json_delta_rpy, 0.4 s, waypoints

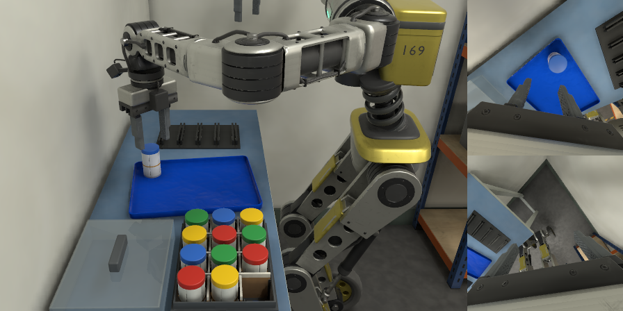R 331 -304 267, 0 0 -100, -34 -94 0, 110. L 467 263 118, 0 0 -100, -59 -81 0, 54. Base. Camera 191 1054 533, 11 -87 -48, -99 -13 1

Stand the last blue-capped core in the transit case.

{"left": {"position": {"x": 23.7, "y": -37.8, "z": -26.4}, "rotation": {"roll": 0.0, "pitch": -0.3, "yaw": -0.1}}, "base": {"forward": -0.2, "left": 0.0, "turn_left": 0.0}}
